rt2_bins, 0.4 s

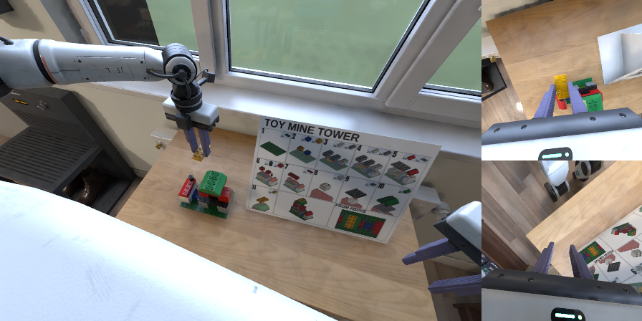R 320 -271 175, 0 0 -100, 65 76 0, 40. L 450 286 147, 1 0 -100, 0 -100 0, 31. Base. Head 22 52. Camera 139 28 587, 57 23 -79, 38 -93 0

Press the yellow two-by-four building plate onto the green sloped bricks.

0 128 128 128 128 128 128 174 83 82 142 128 127 145 218 128 128 128 128 128
